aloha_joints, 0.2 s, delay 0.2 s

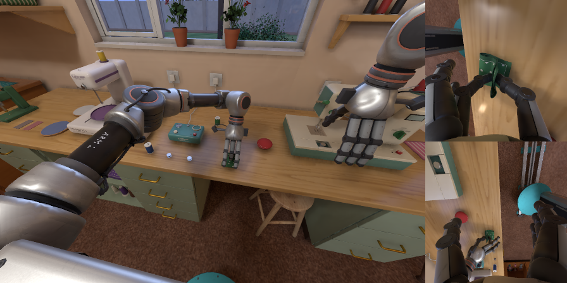R joints 108 51 -83 100 -75 108 53, 477 -262 456, 0 0 -100, -100 0 0, 126, tips 0 -75 145, 23 74 146, 0 74 147, -23 74 147. L joints 93 5 -111 54 -59 92 43, 560 12 234, -38 1 -93, 93 -1 -38, 0, tips 0 5 145, 23 -78 145, 0 -12 146, -23 -78 145. Torso joints 556. Base. Camera 132 15 713, 72 14 -68, 18 -98 0
[1.629, 0.096, -1.930, 0.939, -1.038, 1.603, 0.759, 0.00, 0.000, 0.005, 0.145, 0.023, -0.078, 0.145, 0.000, -0.012, 0.146, -0.023, -0.078, 0.145, 1.878, 0.888, -1.441, 1.754, -1.304, 1.891, 0.927, 1.00, 0.000, -0.075, 0.145, 0.023, 0.074, 0.146, 0.000, 0.074, 0.147, -0.023, 0.074, 0.147, 0.556, 0.000, 0.000, 0.000]

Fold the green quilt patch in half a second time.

[1.606, 0.071, -1.935, 0.865, -1.022, 1.638, 0.717, 0.00, 0.000, -0.005, 0.140, 0.023, -0.078, 0.145, 0.000, 0.004, 0.140, -0.023, -0.078, 0.146, 1.878, 0.888, -1.441, 1.753, -1.304, 1.890, 0.925, 1.00, 0.000, -0.076, 0.145, 0.023, 0.074, 0.146, 0.000, 0.074, 0.146, -0.023, 0.074, 0.147, 0.556, 0.000, 0.000, 0.000]
